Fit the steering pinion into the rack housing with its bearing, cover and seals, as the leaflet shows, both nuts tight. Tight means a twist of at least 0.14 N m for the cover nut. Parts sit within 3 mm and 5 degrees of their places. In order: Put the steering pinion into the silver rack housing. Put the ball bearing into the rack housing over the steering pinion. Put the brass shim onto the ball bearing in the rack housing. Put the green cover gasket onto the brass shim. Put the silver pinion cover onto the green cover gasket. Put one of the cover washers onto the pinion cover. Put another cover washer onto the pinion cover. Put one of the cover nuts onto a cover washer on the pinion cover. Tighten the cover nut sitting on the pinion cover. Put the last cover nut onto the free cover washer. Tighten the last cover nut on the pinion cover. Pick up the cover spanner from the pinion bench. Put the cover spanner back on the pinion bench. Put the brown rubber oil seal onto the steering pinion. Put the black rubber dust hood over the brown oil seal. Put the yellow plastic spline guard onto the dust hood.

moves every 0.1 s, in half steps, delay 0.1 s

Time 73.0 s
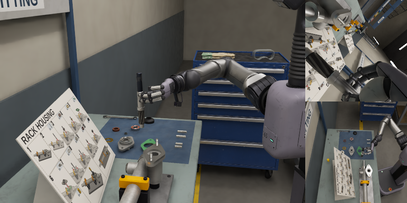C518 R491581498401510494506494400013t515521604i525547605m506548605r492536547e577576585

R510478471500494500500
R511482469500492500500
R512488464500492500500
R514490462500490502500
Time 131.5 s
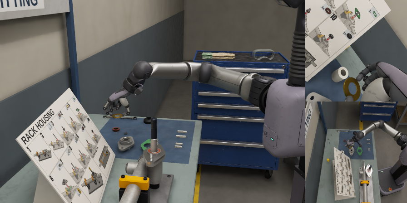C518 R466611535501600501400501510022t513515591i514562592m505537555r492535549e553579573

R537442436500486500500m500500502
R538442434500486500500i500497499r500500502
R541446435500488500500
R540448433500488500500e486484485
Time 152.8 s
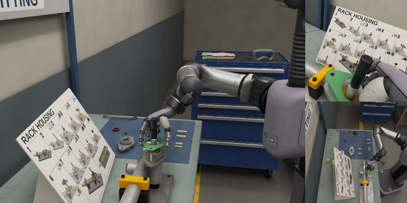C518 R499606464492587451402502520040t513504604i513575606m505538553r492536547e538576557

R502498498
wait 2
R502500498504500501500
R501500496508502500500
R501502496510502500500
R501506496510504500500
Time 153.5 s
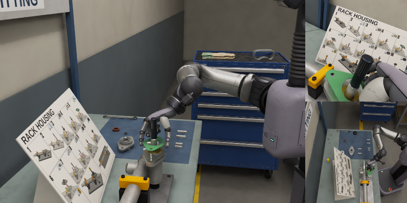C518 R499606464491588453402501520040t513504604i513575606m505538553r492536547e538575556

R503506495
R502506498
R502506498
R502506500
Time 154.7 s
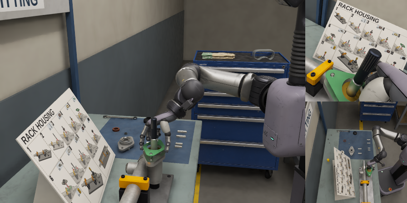C518 R499609464491590457402500522040t513504604i513575606m505538553r492536547e537576554

R502504498
R502504500
hold
hold
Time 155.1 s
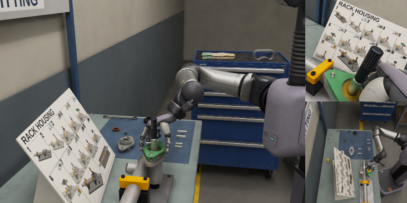C518 R499610464491590457402500522040t513504604i513575606m505538553r492536547e537577554

hold
R502500498
R502502498
R502504498
hold
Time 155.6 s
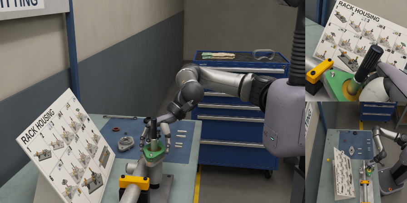C518 R499610464491590457402500522040t513504604i513575606m505538553r492536547e537577554

hold
Rt500506500i500495500
Rt500502500i500498500
Rt500499500i500501500
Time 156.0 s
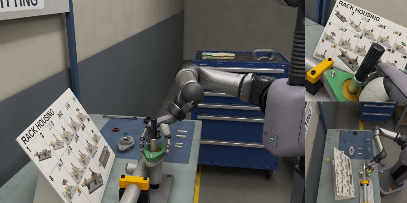C518 R499611464491590457402500522040t513504604i513575606m505538553r492536547e537577554

Rt500498500i500502500
Rt500497500i500503500
Rt500496500i500504500
Rt500493500i500506500m500499504r500499504
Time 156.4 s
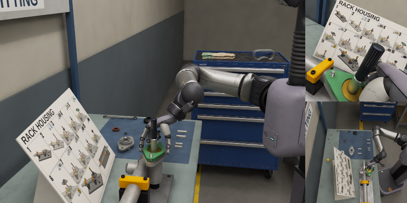C518 R499611464491590457402500522044t513501604i512578606m505538553r492536547e537577554

Rm500499506r500497505
Rm500499506r500498505
Rm500500505r500499505
hold
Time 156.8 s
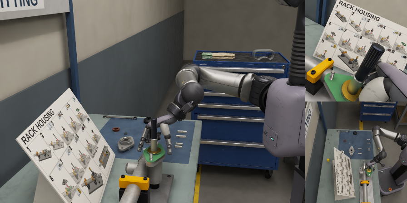C518 R499611464491590457402500522053t513494604i512584605m505537558r492534551e537577554

Rm500500502r500500503
hold
Rm500500501
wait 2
R502490500
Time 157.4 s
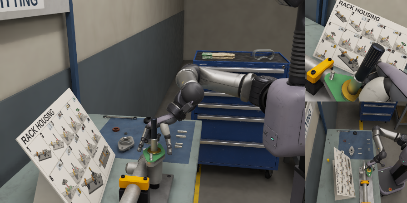C518 R499611464491590457402500522053t513494604i512584605m505537562r492534555e537577554

R502480502
R502466508500498500500
R504460516498496500500t500501500
R503458532496492501500t500506501i500496501m500500499r500500499
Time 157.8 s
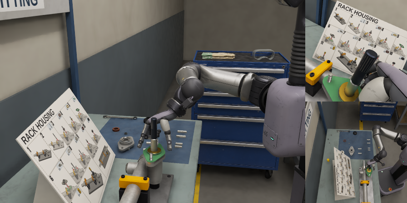C518 R499607466491590457402500521053t513494604i512584605m505537562r492534555e537576555

R503460551494488501500t500502500i500498500m500500501r500499500
R497466570492484500500t500504501i500498501m500500499r500500499e562512574
R492476582492480500500t500499499i500501499m500500501r500500501
R479496589494480499500t500503500i500499500m500500499r500501500
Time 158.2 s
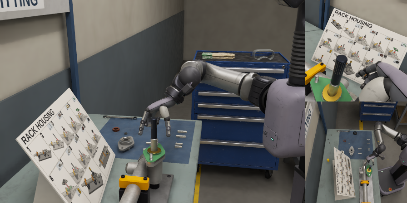C518 R499600475494588453401501513048t513498605i513581606m505537562r492534555e544575564

R465516592496482501500t500499499i500500499m500500501r500500501
R456530594498484500500
R450532597498484500500t500499500i500501500
R452528597498484500500i500499500
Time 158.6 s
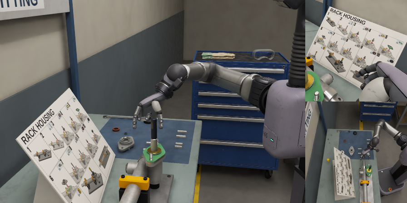C518 R493603492500587450400501502048t513498604i513581605m505537563r492534556e557579576

R454528597498484500500t500501500
R458530596498484500500
R459534598498484500500i500499500
R459536598500484500500
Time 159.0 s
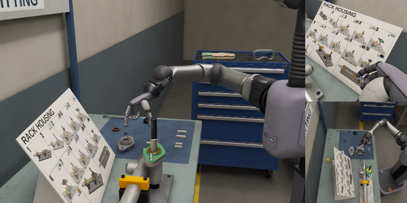C518 R485609510505586449400501491046t513499604i513580605m505537563r492534556e565582581

R459536598500484500500t500502500i500498500
R464536594498484500500t500501500i500499500
R469538589498486502500t500502500i500499500
R474540574t500501500
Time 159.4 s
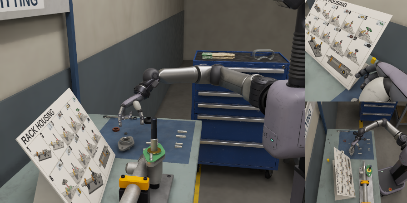C518 R478615528511585448402501481045t513500604i513578605m505537563r492534556e567584582

R476542557
R479540542502498500500
R483534533
R487528523
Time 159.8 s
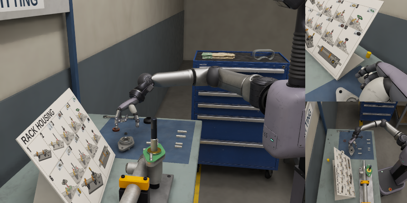C518 R474623539512585449402501478044t513501604i513578605m505537563r492534556e565585581

R492520518
R496512509
Re502510498
hold
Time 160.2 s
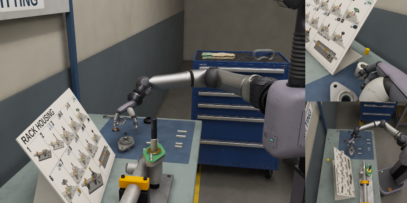C518 R472627542512585449402501478044t513501604i513578605m505537563r492534556e563586580

hold
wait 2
R502504498
R502512498t500502500i500499500
R502522498t500501500
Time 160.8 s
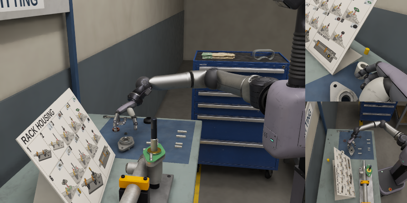C518 R472627542512585449402501478044t513501604i513578605m505537563r492534556e563587580

R502528498t500501500
R501534496i500499500
R501538496t500502500i500498500
R499534496t500501500i500499500
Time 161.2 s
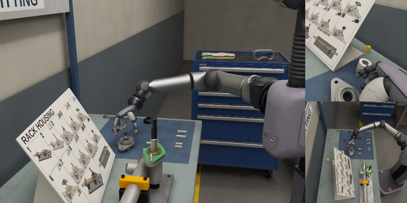C518 R472632542512585449402501478042t513502604i513577605m505537563r492534556e563588580

R499528496
R501520496t499500500
R501514496
hold
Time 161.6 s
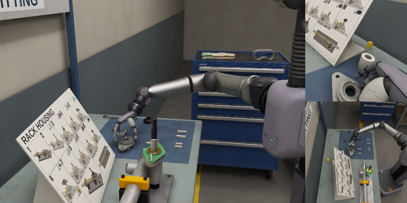C518 R472638542512585449402501478041t513503604i513576605m505537563r492534556e562590579

hold
hold
Rt500505500i500495500
hold
Rt500505500i500495500
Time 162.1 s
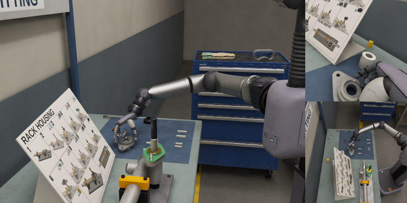C518 R472639541512585449402501478039t512503604i513575605m505537563r492534556e562590579

Rt500504500i500495500
Rt500499500i500495500
Rt500499500i500499500
Rt501510500i501490500m500500499r500500499
Rt501521498i501481497m500500497r500500497
Rt502527495i503474494
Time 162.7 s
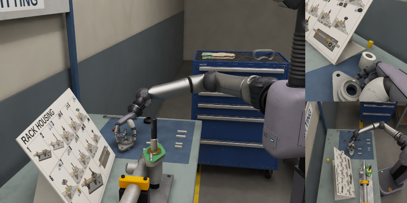C518 R472639541512585449402501478033t513507604i513569605m505537563r492534556e562590579

Rt502527495m500500497
Rt502528494i502474493m500500497r500500498
Rr500500498
Ri502474494m500500497r500500498
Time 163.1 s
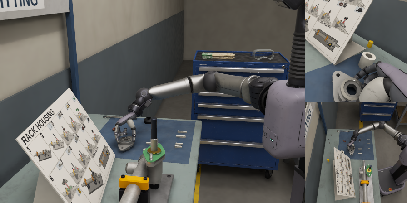C518 R472639541512585449402501478030t512509605i514567605m505537559r492534553e562590579

Rr500500498
hold
R502500498m500500498r500500498
hold
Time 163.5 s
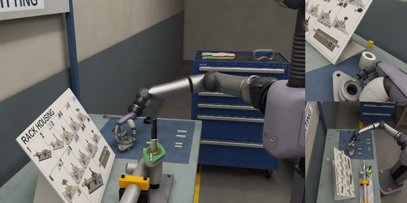C518 R472639541512585449402501478030t512509605i513567605m505537556r492534550e562590579

hold
R502498498t503528494m500501498r500501499
R502496498
R500492498
R500488498r500501499
R500484498
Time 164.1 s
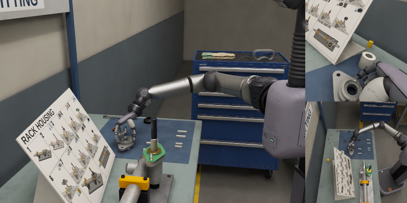C518 R472638541512585449402501478030t512509605i514567605m505538553r492535548e562590579

R502482498
R504480499
R504478499
R502478498
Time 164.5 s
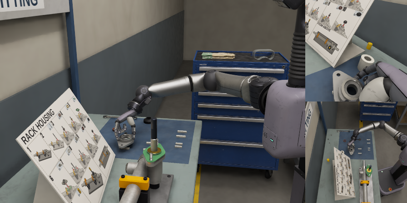C518 R472636541512585449402501478030t512509605i514567605m505538553r492535547e562589579

R500482498
R500488498
hold
hold
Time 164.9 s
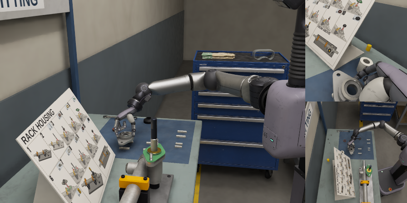C518 R472633541512585449402501478030t512509605i514567605m505538553r492535547e563588580

hold
R504486499
R506474499
R509460496
R511450493502500500500
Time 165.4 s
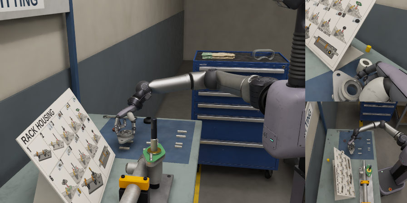C518 R472631541512585449402501478030t512509605i514567605m505538553r492535547e563588580

R513436493502498500500t504528494r500501499
R514424491504498499500
R518416490504496499500
R523412484
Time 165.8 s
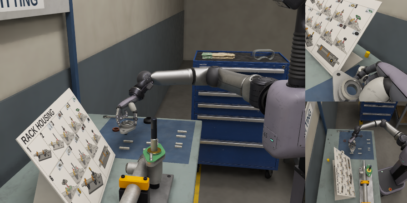C518 R474619540513586451403502477030t513509605i514567605m505538553r492536547e565585581

R526416471502498500500
R527420457
R526426445
R527430438e498494500
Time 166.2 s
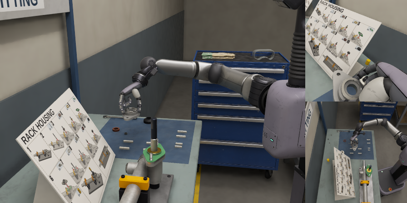C518 R479604535513587452403502477030t513509605i514567605m505538553r492536546e567582582

R531434436
R531436436
R531434436
R531434436
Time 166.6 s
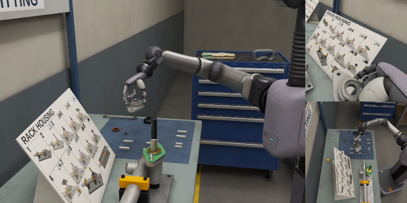C518 R484593524513587452403502477030t513509605i514567605m505538553r492536546e566580581

R532432435
R532434433
R529444428
R525458420
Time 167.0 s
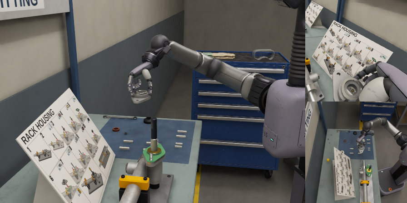C518 R489581512513587452403502477030t513509605i514567605m505538553r492536546e563576579

R523472413e466484477
R520480409
R522488409
R522490409
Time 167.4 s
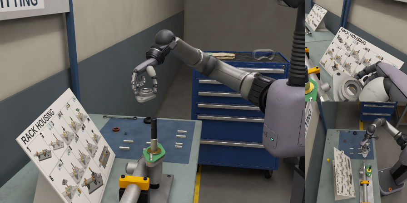C518 R493576497514587452403502477030t513509605i514567605m505538553r492536546e557573575

R522492407
R519490403e457480454
R517492402
R516494406
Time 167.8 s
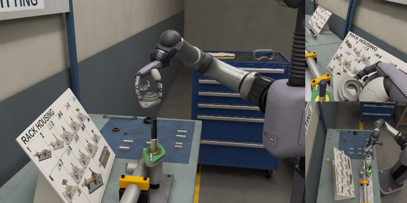C518 R497575480514587452403502476030t513509605i514567605m505538553r492536546e550569568

R516494418
R516498435e471488463
R511510457
R507522476
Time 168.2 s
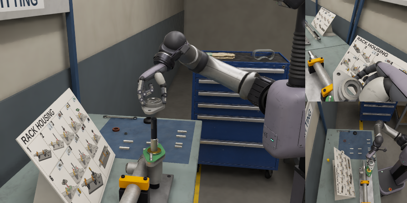C518 R499574466514587452403502476030t513509605i514567605m505538553r492536546e543565560

R504526489
R503522497
hold
R502506500
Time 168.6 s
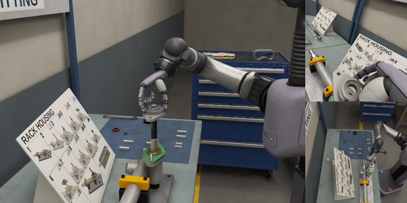C518 R500579464514586452403502476030t513509605i514567605m505538553r492536546e542566559

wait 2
R503498497
hold
R502502498505498503500
R500508498507496505500
